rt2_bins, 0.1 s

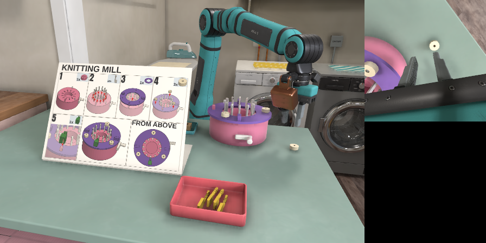R 614 382 93, 0 0 -100, 55 84 0, 32. Camera 1497 212 399, -92 -20 -35, -21 98 1

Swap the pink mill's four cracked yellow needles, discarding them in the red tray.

0 131 131 121 128 128 142 181
